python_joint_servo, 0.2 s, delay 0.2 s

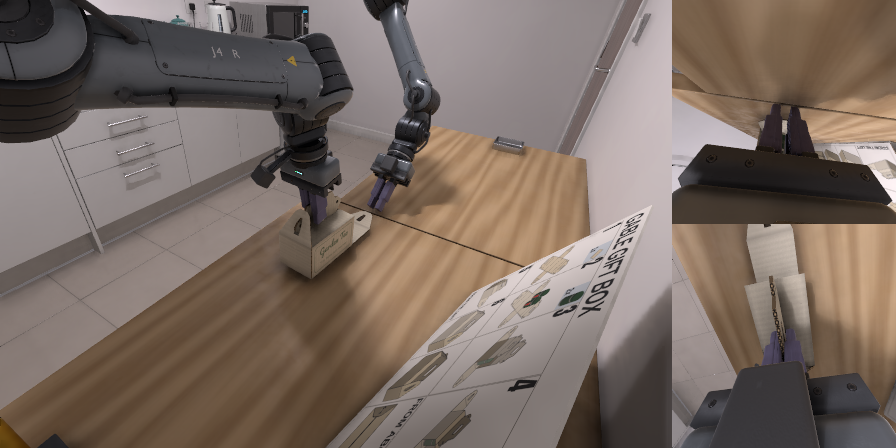R joints 38 24 -84 103 -66 -46 68, 273 -3 111, 2 20 -98, 99 -11 0, 8. L joints 28 52 -79 77 -37 20 3, 302 236 23, -8 -68 -73, 99 -11 0, 12. Torso joints 678. Base. Camera 552 -460 451, -38 74 -56, 87 49 6
right.servo_j([0.669, 0.415, -1.466, 1.803, -1.158, -0.799, 1.183])
right.gripper.move(0.008)
left.servo_j([0.480, 0.916, -1.379, 1.349, -0.650, 0.350, 0.059])
left.gripper.move(0.012)
torso.move(0.678)
base.move(0.000, 0.000, 0.000)

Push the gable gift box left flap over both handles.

right.servo_j([0.687, 0.413, -1.444, 1.844, -1.233, -0.795, 1.256])
right.gripper.move(0.005)
